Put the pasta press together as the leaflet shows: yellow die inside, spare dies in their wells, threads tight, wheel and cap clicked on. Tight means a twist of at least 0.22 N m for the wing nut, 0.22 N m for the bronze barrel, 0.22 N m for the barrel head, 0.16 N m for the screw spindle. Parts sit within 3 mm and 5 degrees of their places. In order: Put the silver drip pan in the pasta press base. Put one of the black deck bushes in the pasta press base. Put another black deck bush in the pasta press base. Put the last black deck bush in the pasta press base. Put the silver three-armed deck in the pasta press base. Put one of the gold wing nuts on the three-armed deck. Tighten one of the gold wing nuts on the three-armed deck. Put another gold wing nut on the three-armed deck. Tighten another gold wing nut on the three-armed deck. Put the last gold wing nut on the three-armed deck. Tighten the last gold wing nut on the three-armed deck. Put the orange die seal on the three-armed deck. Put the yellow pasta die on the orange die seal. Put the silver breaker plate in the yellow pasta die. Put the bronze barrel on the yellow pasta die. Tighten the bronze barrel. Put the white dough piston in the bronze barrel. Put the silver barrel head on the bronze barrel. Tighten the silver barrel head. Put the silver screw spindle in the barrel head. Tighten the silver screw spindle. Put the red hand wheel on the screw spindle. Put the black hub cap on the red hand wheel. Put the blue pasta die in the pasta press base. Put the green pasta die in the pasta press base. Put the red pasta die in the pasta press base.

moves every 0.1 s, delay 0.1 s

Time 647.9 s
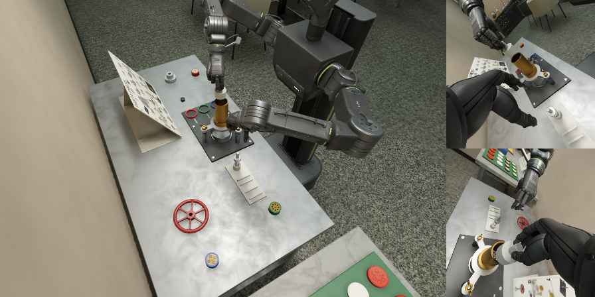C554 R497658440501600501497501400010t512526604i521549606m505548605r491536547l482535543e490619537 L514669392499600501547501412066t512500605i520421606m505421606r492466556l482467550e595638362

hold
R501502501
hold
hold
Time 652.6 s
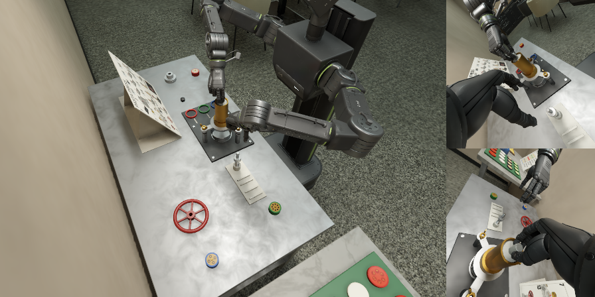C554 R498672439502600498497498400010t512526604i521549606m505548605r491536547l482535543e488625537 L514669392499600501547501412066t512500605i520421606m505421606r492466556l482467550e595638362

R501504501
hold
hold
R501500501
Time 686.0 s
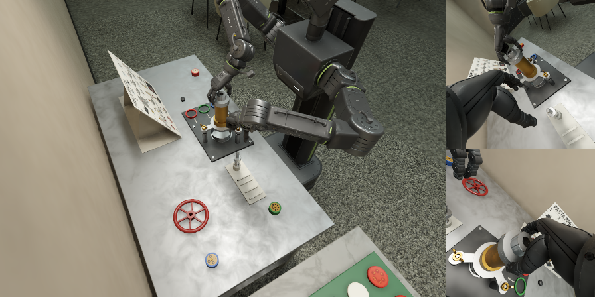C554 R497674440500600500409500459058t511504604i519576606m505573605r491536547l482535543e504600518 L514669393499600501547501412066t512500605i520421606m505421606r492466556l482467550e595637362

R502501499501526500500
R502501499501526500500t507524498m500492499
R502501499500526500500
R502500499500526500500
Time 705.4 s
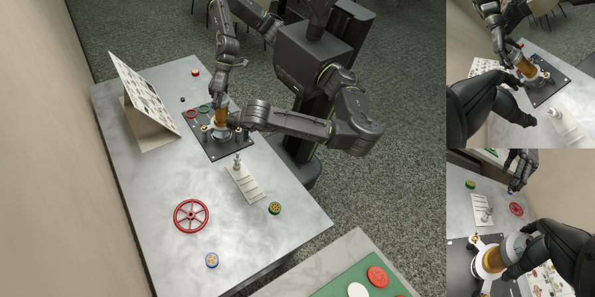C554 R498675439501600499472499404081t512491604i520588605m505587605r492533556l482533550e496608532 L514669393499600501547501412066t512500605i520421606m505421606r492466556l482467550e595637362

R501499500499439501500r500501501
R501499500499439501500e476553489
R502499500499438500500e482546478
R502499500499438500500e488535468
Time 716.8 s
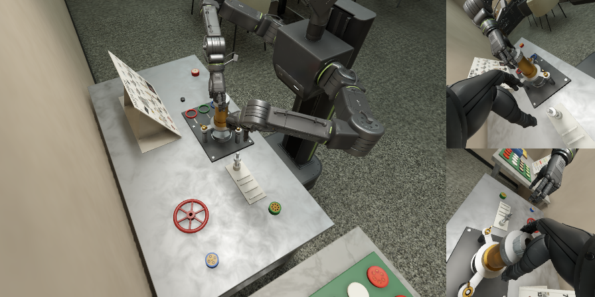C554 R497675439500600502518502402081t513492603i520588604m505587605r491534556l482533550e488623534 L514669393499600501547501412066t512500605i520421606m505421606r492466556l482467550e595637362

R501500501500439498500e491529464
R501500501500441498500e496520459
R502499501500449499500e500511460
R502499500499460499500e503502467
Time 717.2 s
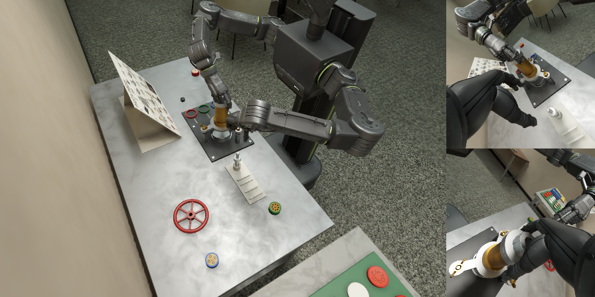C554 R497675439500600502574502433081t513492603i520588604m505587605r491534555l482533550e484634525 L514669392499600501547501412066t512500605i520421606m505421606r492466556l482467550e595637362

R501499501500475500500r500499500e504497478
hold
hold
Rt500507501i500494501m501497500
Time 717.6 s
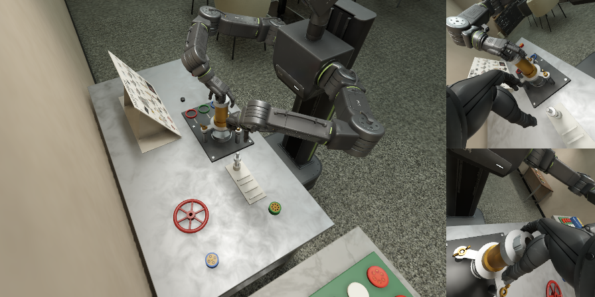C554 R497675439500600502593500463081t513492603i520588604m505587605r492534555l482533550e485634517 L514669392499600501547501412066t512500605i520421606m505421606r492466556l482467550e595637362

R501500501t500513501i500488501m501491500
Rt500515501i500486501m500488500
Rt500513500i500488500m500488500
Rt500501500i500501500m500488500
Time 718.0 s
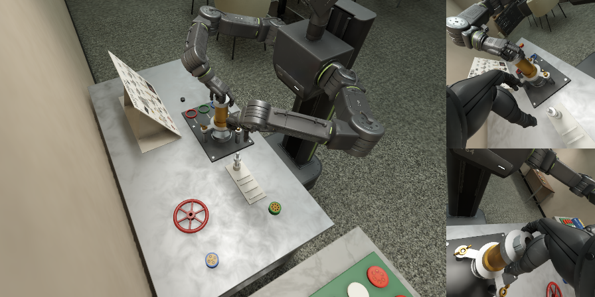C554 R497675439500600502593501464064t513502605i520577606m506580605r492534555l482533550e485634517 L514669392499600501547501412066t512500605i520421606m505421606r492466556l482467550e595637362

Rt500507500i500498500m500499500
Rt500516500i500494501m500497500r500501498l500500498
Rt501525498i499489500m500494499r500500497l501500498
Rm500492499
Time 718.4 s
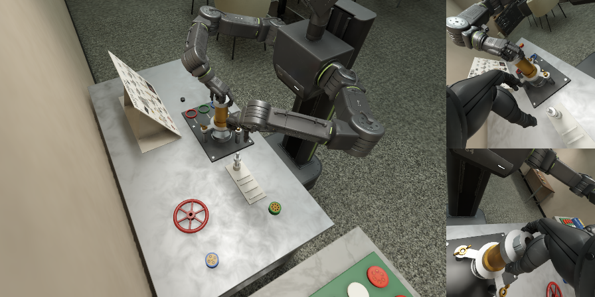C554 R497675439500600502593501463060t513504605i520577606m505576605r492534554l482533549e485634517 L514669392499600501547501412066t512500605i520421606m505421606r492466556l482467550e595637362

Rt501524498i499489500m500491499r500500498l501500498
Rr500500498
Rr500500498l500500498
Rr500500498l500500498
hold
Rr500500498l500501498
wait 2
R501500501500502500500r500501498l500501499
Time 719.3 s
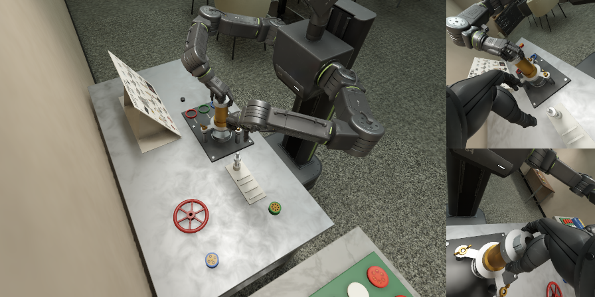C554 R497675439500600502593501463059t513504605i520577605m505576605r492534549l482534544e485634517 L514669392499600501547501412066t512500605i520421606m505421606r492466556l482467550e595637362

R501500501500506500500
R501500501500512500500
R501501501499518500500
R500501502499523500500
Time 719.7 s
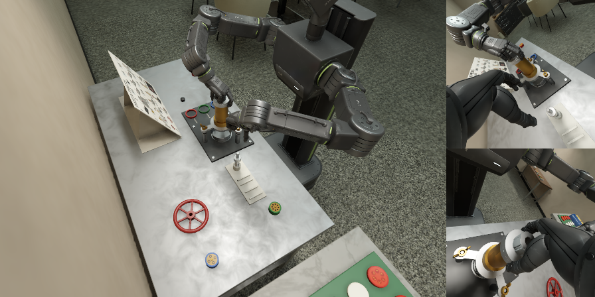C554 R497675439500600502590501457059t512505605i520576605m505576605r492535548l482534544e485634518 L514669392499600501547501412066t512500605i520421606m505421606r492466556l482467550e595637362

R500500502499525500500i499489500r500501499l500501499
R500500501500526500500
R500500501500526500500
R500501501500526500500
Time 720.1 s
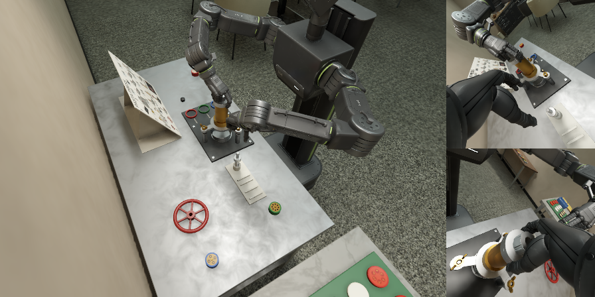C554 R497675439500600502576501435059t512505605i520576605m505576605r492535547l482535543e484633524 L514669392499600501547501412066t512500605i520421606m505421606r492466556l482467550e595637362

R500501502499526500500
R500500501499526500500t503523497r499501500
R500500501499526500500
R500500501500525500500
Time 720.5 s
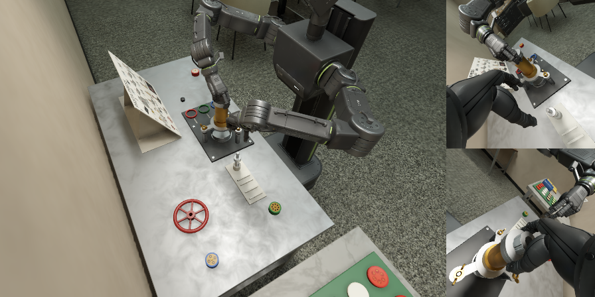C554 R497675439501600502554501416059t512505605i520577605m505576605r491536547l482535543e485630530 L514669392499600501547501412066t512500605i520421606m505421606r492466556l482467550e595637362

R500500501500525500500
R501500501500526500500
R501500501500526500500
R501500501500526500500
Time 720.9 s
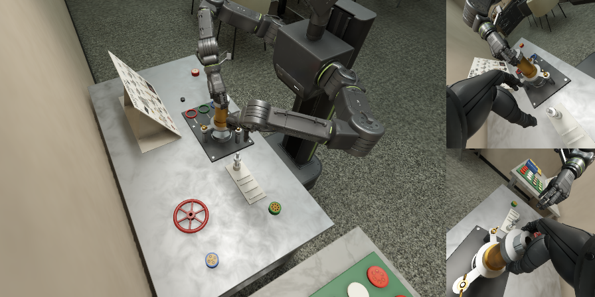C554 R497676439501600501529501404059t513505604i520577605m505576605r491536547l481535543e487625534 L514669393499600501547501412066t512500605i520421606m505421606r492466556l482467550e595637362

R501500501500525500500
R501500501500525500500
R501500501500526500500
R500500501500526500500
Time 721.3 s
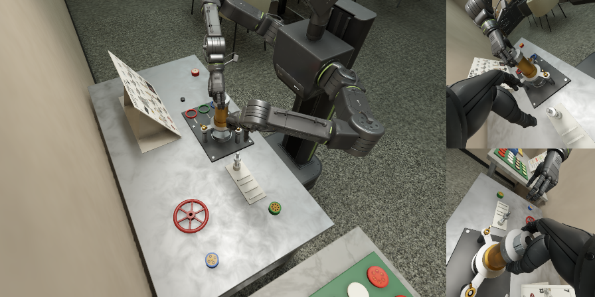C554 R497676439502600501501501400059t513505604i520577605m505576605r491536547l481535543e490618535 L514669393499600501547501412066t512500605i520421606m505421606r492466556l482467550e595637362

R500500501500526500500t503523498i498488500m500491499
R501501501500526500500
R501500501500526500500
R501500501500526500500
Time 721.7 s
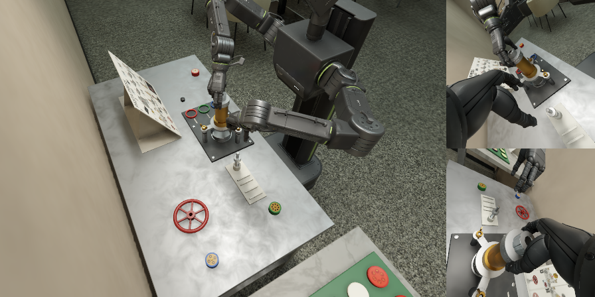C554 R497676440502600501470501405059t513505604i520577605m505575605r491536547l481535543e496609533 L514669392499600501547501412066t512500605i520421606m505421606r492466556l482467550e595637362

R500500501500526500500
R501501501500526500500
R501500501500526500500
R501500501500526500500
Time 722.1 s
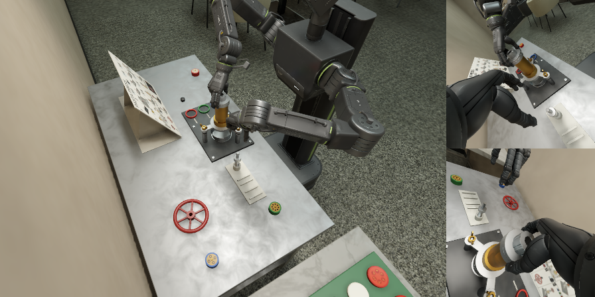C554 R497676440502600500447501415059t513505605i520576605m505575605r491536547l481535543e499605530 L514669392499600501547501412066t512500605i520421606m505421606r492466556l482467550e595637362

R500501501500526501500
R500501501500526501500
R500500501500526501500
R501500501500526500500
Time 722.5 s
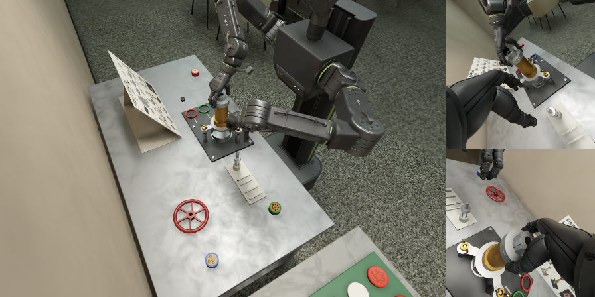C554 R498676440502600499426501433059t513504605i520576605m505575605r491536547l481535543e502601525 L514669392499600501547501412066t512500605i520421606m505421606r492466556l482467550e595637362

R500500501500526500500
R500501501500526500500
R500501501500526500500
R501500501500526500500
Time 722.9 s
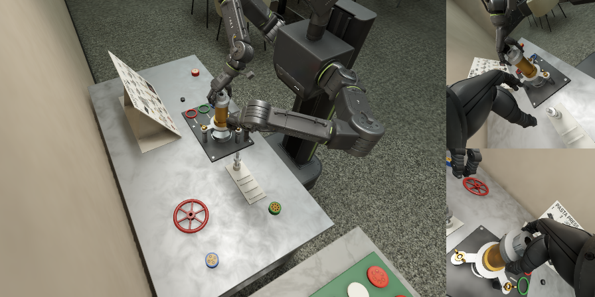C554 R498676440502600499410501456059t513504605i520576605m505575605r491536547l481535543e505598519 L514669392499600501547501412066t512500605i520421606m505421606r492466556l482467550e595637362

R501500501500526500500
R501501501500526500500
R500501501500526500500
R500501501500526500500
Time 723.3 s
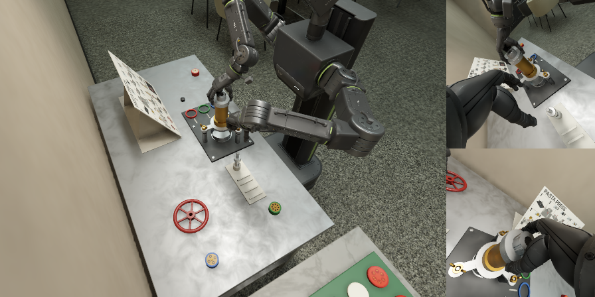C554 R498676440501600498401501483059t513504605i520576605m505575605r491536547l481535543e509597512 L514669392499600501547501412066t512500605i520421606m505421606r492466556l482467550e595637362

R500501501500526500500
R500500501500524500500
R500501501500520500500
R500501501501514500500
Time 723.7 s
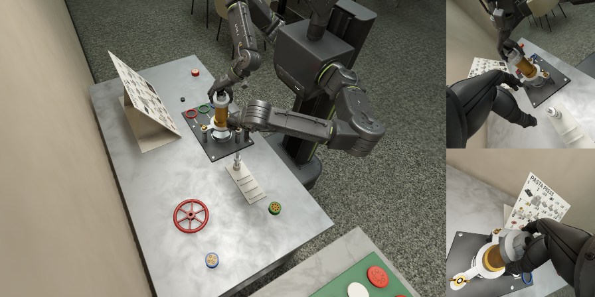C554 R498676440501600498401501513059t513504604i520576605m505575605r491536547l481535543e512597504 L514669392499600501547501412066t512500605i520421606m505421606r492466556l482467550e595637362

hold
hold
hold
R500500501500500500500
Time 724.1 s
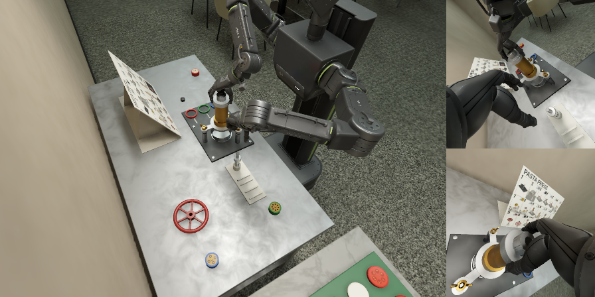C554 R498676440500600498402501519059t513504604i520576605m505575605r491536547l481535543e512597503 L514669392499600501547501412066t512500605i520421606m505421606r492466556l482467550e595637362

hold
R500500502e504497499
Re507495498
R500499502e509494498
Re508495498
hold
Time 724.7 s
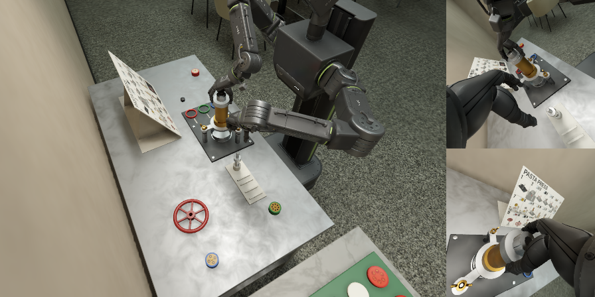C554 R498676440500600498402501519059t513504605i520576605m505575605r491536547l481535543e514596502 L514669392499600501547501412066t512500605i520421606m505421606r492466556l482467550e595637362

R500498501
R500497502
hold
hold
hold
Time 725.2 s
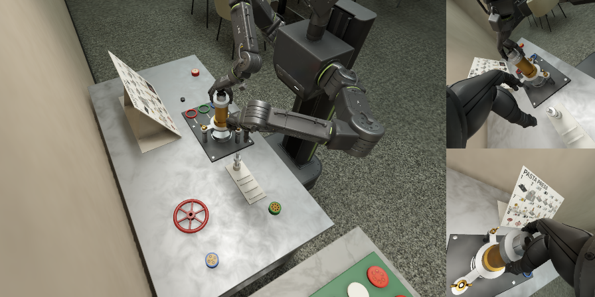C554 R498675440500600498402501519059t513504605i520576605m505575605r491536547l481535543e516595502 L514669392499600501547501412066t512500605i520421606m505421606r492466556l482467550e595637362

R500497501
R500496501
hold
R500496502
R500495502
hold
R501499502
R500500502
hold
R500499501
hold
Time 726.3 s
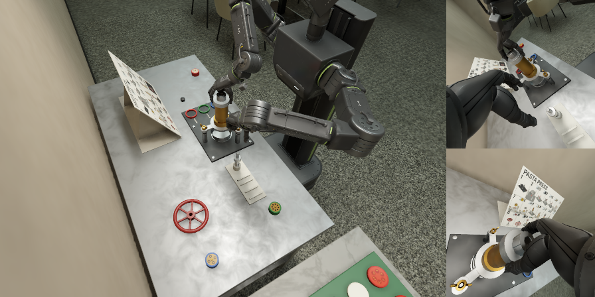C554 R498676440500600498402501519059t513504605i520576605m505575605r491536547l481535543e515595502 L514669392499600501547501412066t512500605i520421606m505421606r492466556l482467550e595637362

Rt501524497
Rt501522498i499491500m501494499
Rt500510500i499496500m500497500
Rt500499500i500501500m500501500
hold
Rt500498500i500502500m500502500
Rt500499500i500502500m500502500
Rt500497500i500504500m500504500
Rt500492500i500509500m500509500r500498502l500499503
Rt500491499i500506500m500510500r500499503l501498504
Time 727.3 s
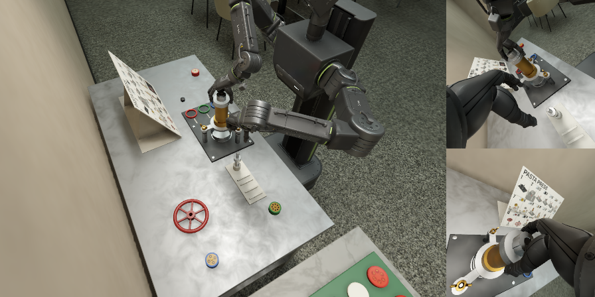C554 R498675440500600498402501519068t513499604i520580605m505579605r491536547l481535543e515595502 L514669392499600501547501412066t512500605i520421606m505421606r492466556l482467550e595637362

Ri500505500r500498506l501497504
Rr500500504l501499504
Rt500499500
Rr500500502l500500502
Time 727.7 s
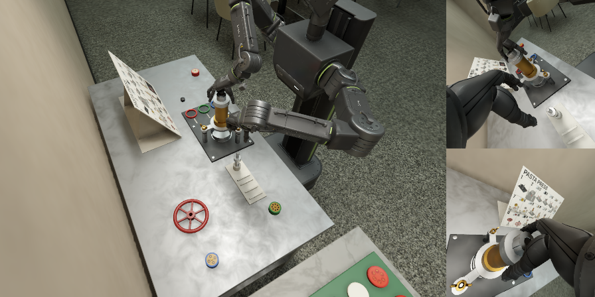C554 R498675440500600498402501519081t513491604i520586605m505588605r491534552l482533548e515595502 L514669392499600501547501412066t512500605i520421606m505421606r492466556l482467550e595637362

hold
R500499502r500500502l500500501
R500490500l500500501
R501478499501500500500r500500501e507493504
R501475498501494500500e509491508
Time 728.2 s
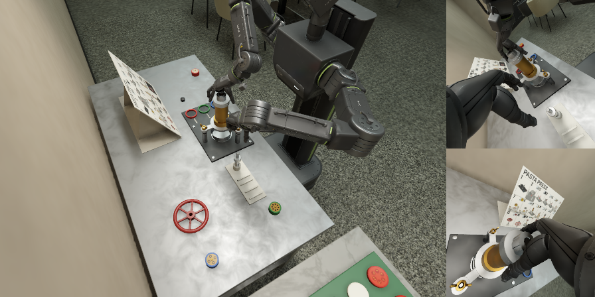C554 R498675440500600498402501519081t513491604i520586605m505588605r491534555l482533550e515595502 L514669392499600501547501412066t512500605i520421606m505421606r492466556l482467550e595637362

R501481499501484500500
R501491500500470500500
R500496501499456500500t500503501i500501500m500499500
R500498501499447500500t500504501
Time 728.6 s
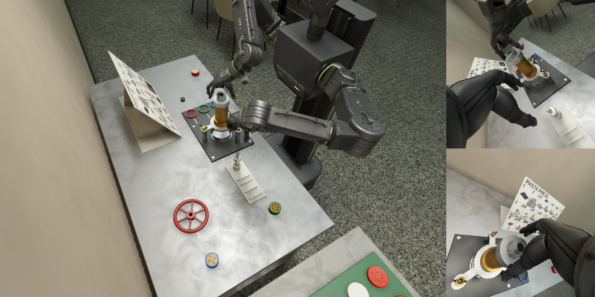C554 R498669439500600500400500506081t513491604i520586605m505588605r491534555l482533550e517592507 L514669392499600501547501412066t512500605i520421606m505421606r492466556l482467550e595637362

R501499502499442500500t500510502i500498500m500496500r500500499l500500499
R502499502499441500500t500503500i500498500r500499500l501500500
R501500502499440500500t500502500i500496500m500495500
R500499501499440500500t500501499i500496500m500495500l500500501e465534543
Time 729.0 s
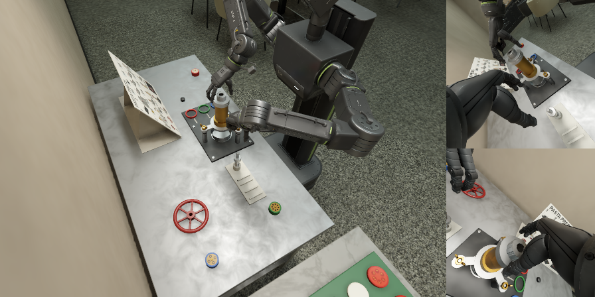C554 R498669439501600500418501442073t513498605i520584606m505584605r491534555l482533550e505598525 L514669392499600501547501412066t512500605i520421606m505421606r492466556l482467550e595637362

R500499501499439500500t500503500i500496500m500495500e466539537
R499499501498440500500i500496500m500495500e467545529
R500499501498440500500t500503500i500496500m500496500e467551521
R499499501498440500500i500499500m500498500e468555510
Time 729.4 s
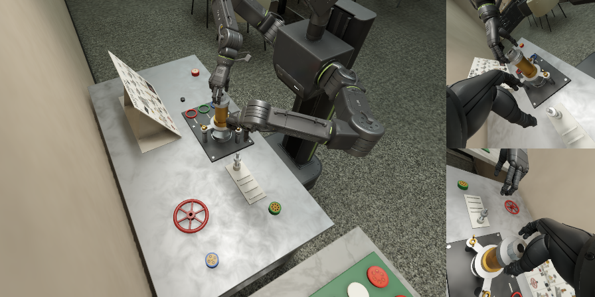C554 R499669439501600501463501407066t513500605i520579606m505579605r491533555l482533550e497607533 L514669392499600501547501412066t512500605i520421606m505421606r492466556l482467550e595637362

R499499501498440499500t500511500i500496500m500495500r500501499l500500498e471555498
R499499501499439499500t500501500i500498500m500499500r500501500l501500500e476551486
R500500501499439499500t500505500i500496500m500496500l500500499e481545475
R501500501499439499500t500496500i500501500m500501500l500500501e487537466
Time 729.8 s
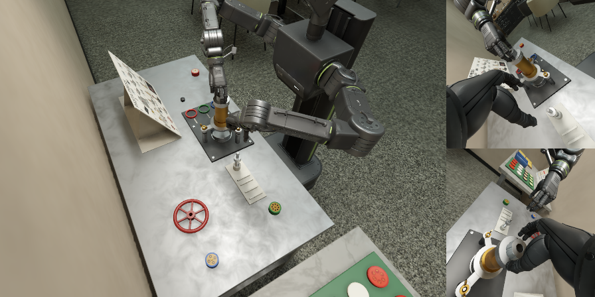C554 R498668439500600501527501404055t513507605i520575606m505574605r491534555l482533549e488623535 L514669392499600501547501412066t512500605i520421606m505421606r492466556l482467550e595637362

R501499501499439498500i500501500e492529458
R502499501500445498500e497516458
R502500500500454498500t500498499e504496462
R502500500500469499500e507485473
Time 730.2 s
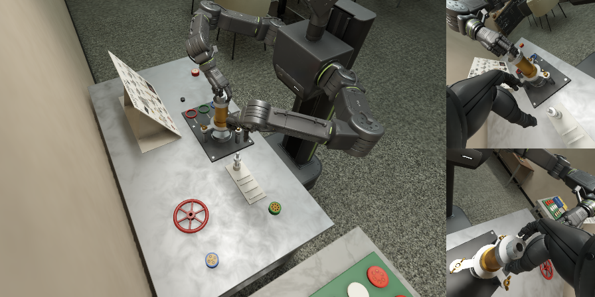C554 R498668439500600500580500440059t513504605i520576606m505575605r491534555l482533550e484633524 L514669392499600501547501412066t512500605i520421606m505421606r492466556l482467550e595637362

Re507485484
hold
Rt500502500m500499500
Rt500508500i500494500m500493500
